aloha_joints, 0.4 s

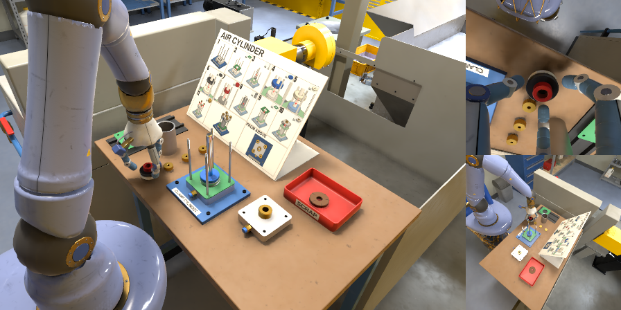R joints -12 18 27 125 -12 39 -32, 353 213 45, 0 1 -100, 19 98 1, 55, tips 0 -38 147, 33 19 146, -26 15 146. Torso joints 503. Base. Camera 1 -407 646, 57 52 -64, 69 -72 3
[-0.211, 0.317, 0.464, 2.180, -0.213, 0.683, -0.558, 0.38, 0.000, -0.038, 0.147, 0.033, 0.019, 0.146, -0.026, 0.015, 0.146, 0.503, 0.000, 0.000, 0.000]

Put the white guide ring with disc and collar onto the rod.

[-0.224, 0.344, 0.451, 2.189, -0.235, 0.648, -0.538, 0.39, 0.000, -0.038, 0.147, 0.033, 0.019, 0.146, -0.026, 0.015, 0.146, 0.503, 0.000, 0.000, 0.000]
